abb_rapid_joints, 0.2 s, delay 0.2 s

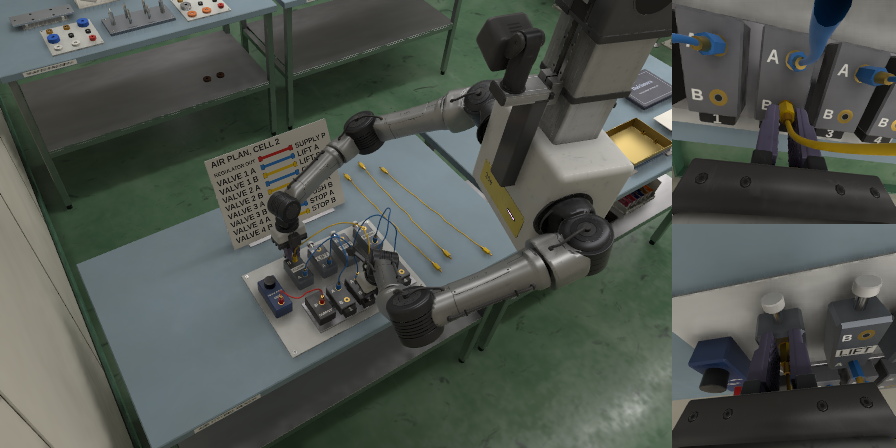R joints 51 34 -72 68 75 -71 -79, 559 -241 68, -7 22 -97, -95 -31 0, 14. L joints 73 6 -124 97 56 -47 37, 369 -59 69, 6 -22 -97, -95 -30 1, 14. Torso joints 536. Base. Camera 754 797 1422, -20 -62 -76, -97 25 4
T_ROB_R: MoveAbsJ [50.6,34.3,-71.9,68.2,75.5,-70.5,-79.2], vmax, fine, tool0;
T_ROB_R: g_MoveTo 13.7;
T_ROB_L: MoveAbsJ [73.2,6.2,-124.1,97.5,56.4,-47.5,36.6], vmax, fine, tool0;
T_ROB_L: g_MoveTo 13.7;
Set_torso [535.7];
Set_base [0.0,0.0,0.0];

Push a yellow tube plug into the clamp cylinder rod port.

T_ROB_R: MoveAbsJ [50.5,34.3,-71.9,68.1,75.5,-70.5,-79.2], vmax, fine, tool0;
T_ROB_R: g_MoveTo 23.7;
T_ROB_L: MoveAbsJ [73.2,6.2,-124.1,97.4,56.5,-47.4,36.5], vmax, fine, tool0;
T_ROB_L: g_MoveTo 29.2;
